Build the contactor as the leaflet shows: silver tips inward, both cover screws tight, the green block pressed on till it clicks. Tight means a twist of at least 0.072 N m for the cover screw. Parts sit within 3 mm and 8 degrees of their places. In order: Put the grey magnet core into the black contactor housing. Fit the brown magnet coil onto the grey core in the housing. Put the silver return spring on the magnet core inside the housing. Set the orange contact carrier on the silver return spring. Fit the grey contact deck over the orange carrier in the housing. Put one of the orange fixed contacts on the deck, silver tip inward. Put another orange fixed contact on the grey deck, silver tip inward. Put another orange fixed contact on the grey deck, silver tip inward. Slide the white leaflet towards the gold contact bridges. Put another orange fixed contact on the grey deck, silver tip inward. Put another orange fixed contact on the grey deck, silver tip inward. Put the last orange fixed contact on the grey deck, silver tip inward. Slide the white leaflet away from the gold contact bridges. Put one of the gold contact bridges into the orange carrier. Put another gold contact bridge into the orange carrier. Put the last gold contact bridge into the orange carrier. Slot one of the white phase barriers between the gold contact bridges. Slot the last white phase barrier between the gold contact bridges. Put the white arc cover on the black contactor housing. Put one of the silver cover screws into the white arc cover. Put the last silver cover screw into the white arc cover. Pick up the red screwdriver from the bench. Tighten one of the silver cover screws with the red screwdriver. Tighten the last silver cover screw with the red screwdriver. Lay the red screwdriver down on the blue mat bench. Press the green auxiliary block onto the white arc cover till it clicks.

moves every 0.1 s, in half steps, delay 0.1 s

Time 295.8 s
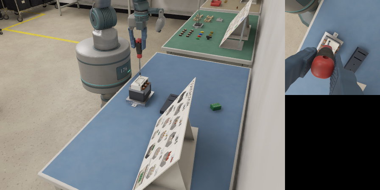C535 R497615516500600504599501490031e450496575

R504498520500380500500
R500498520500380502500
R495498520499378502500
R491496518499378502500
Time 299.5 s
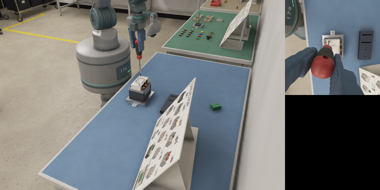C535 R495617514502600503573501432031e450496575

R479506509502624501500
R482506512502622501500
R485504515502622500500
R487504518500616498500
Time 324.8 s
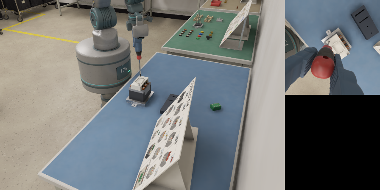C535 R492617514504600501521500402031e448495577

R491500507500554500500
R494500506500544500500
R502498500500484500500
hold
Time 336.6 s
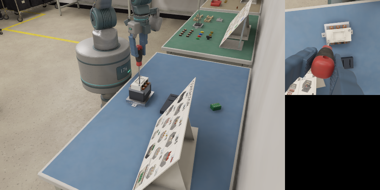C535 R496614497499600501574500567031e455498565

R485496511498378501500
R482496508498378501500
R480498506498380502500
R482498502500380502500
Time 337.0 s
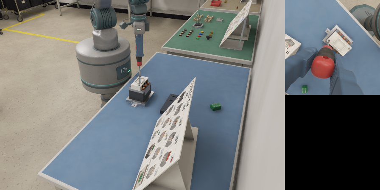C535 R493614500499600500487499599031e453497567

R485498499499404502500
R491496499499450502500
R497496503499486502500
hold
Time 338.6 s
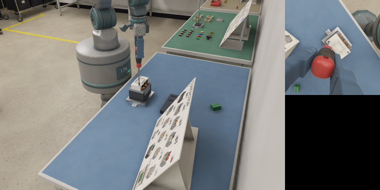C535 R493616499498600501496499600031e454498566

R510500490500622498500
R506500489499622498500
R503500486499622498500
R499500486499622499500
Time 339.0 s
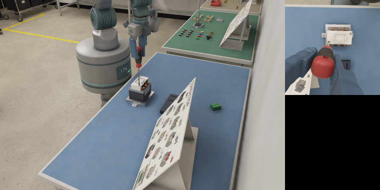C535 R496616498499600502565499576031e456499563

R495500485498622499500
R492502487498620499500
R489502489498620500500
R487502489500622502500
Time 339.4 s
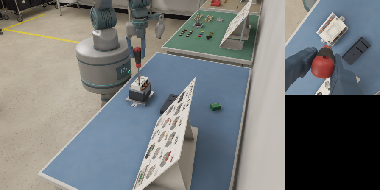C535 R496616494501600502599499489031e456499562

R483502493501622502500
R482502497500622500500
R480502502499622501500
R482502505501622503500
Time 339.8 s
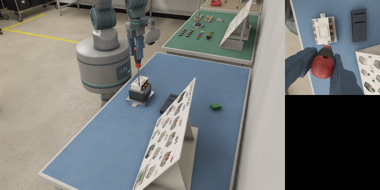C535 R493616492503600501557499418031e455499561

R482502508502622501500
R482502511502622500500
R485502515502622500500
R488502516502614501500
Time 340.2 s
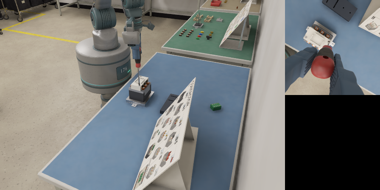C535 R490617492502600499475499403031e453498563

R493502513503574501500
hold
hold
R499502504501500501500
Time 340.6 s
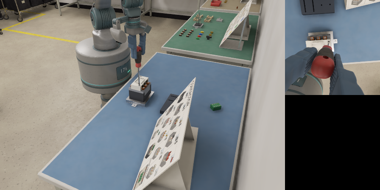C535 R489617494501600498428499430031e453498565

hold
hold
hold
R497492506
R499484504501492501500
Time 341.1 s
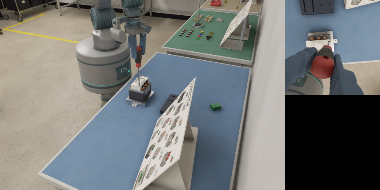C535 R489617494501600498428499431031e453498565

R501482499501452501500
R506490491500408500500
R510498490500382500500
R514498492500380500500
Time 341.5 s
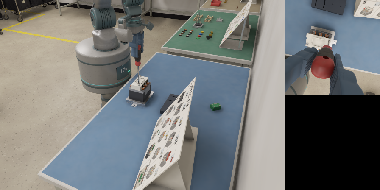C535 R490615493501600499463500407031e453498565

R516496498498380501500
R516496501498380500500
R516496504498380500500
R514498508500380500500
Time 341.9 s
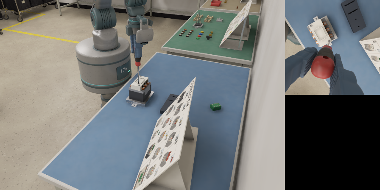C535 R493615492501600500545499411031e454499563

R514498511500378500500
R513498513500378500500
R510496515500378500500
R504496518501380502500
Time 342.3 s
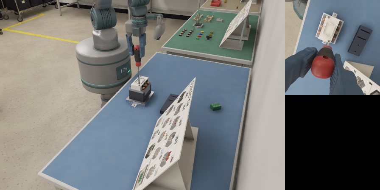C535 R496615493501600501597499476031e455499562

R503496520500380502500
R500498520500380502500
R496498520500378500500
R492498518500378500500
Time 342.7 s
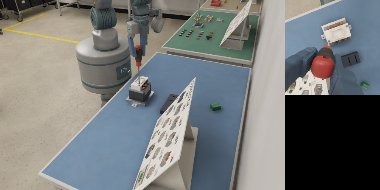C535 R496615497499600502582500557031e456499564

R488496516499378502500
R486496515498380501500
R485496511499380503500
R483498508500380502500
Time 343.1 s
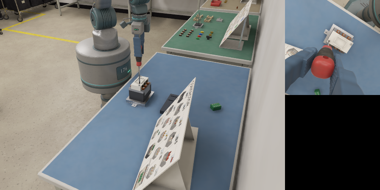C535 R494614499499600501510500599031e454498567

R482498502500378502500
R484498500500386502500
R488496501499426502500
R495496504499470502500
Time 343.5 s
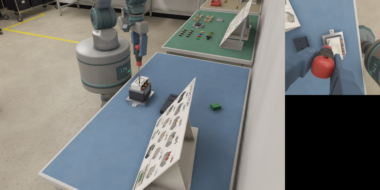C535 R491615499499600500441499581031e453497568

hold
R500498503
hold
R499498501
R499500501499498499500
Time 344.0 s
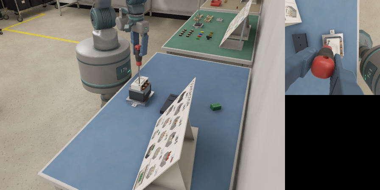C535 R491615499498600500431499572031e453497568

R499504501
R499510501
R503510503500526500500
R509504503501572499500
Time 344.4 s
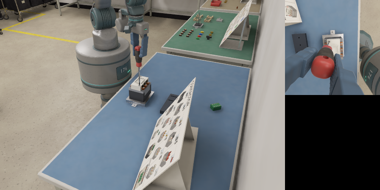C535 R491616499499600499430500572031e453497568

R515502505500606497500
R515500502499620497500
R515500499499622497500
R513500494501622496500
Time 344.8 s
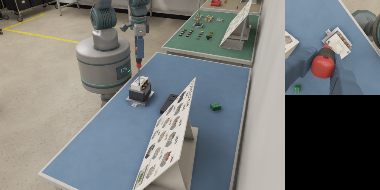C535 R494617499498600500497499600031e454498566

R511500491500620496500
R509500489499620496500
R507500487499622498500
R504500486499622498500
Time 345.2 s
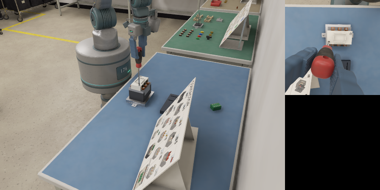C535 R496617497499600502573499568031e456499564

R498500486498622499500
R495500487498620499500
R490500488498620500500
R488500490498622500500
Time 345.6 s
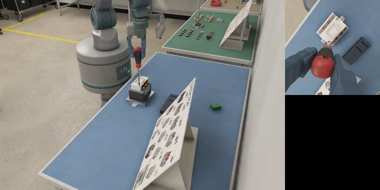C535 R496617494500600502600500499031e456499561

R486500493498622500500
R484500494500622500500
R483500498500620500500
R482502500500620500500
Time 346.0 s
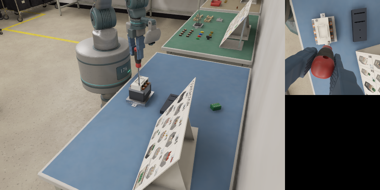C535 R494617492502600501556500417031e456499561

R481502506500622500500
R483502510500622500500
R485502513500622500500
R488502514502620500500
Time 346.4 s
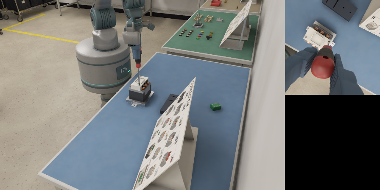C535 R490617492501600499475499403031e454499563

R490502512502596499500
R494502509502550499500
hold
hold
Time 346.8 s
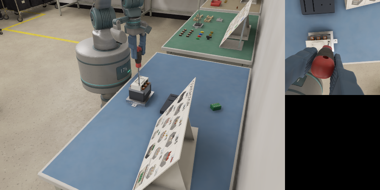C535 R489617494501600498428500430031e453498564

R499492504
R500484503500492500500
R503482500500452500500
R508490494500408500500
R511496491500384500500
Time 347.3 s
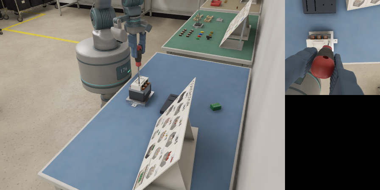C535 R489615494501600499437500422031e453498565

R514498493498380501500
R516498498498380501500
R516496501498380500500
R516496504500380500500
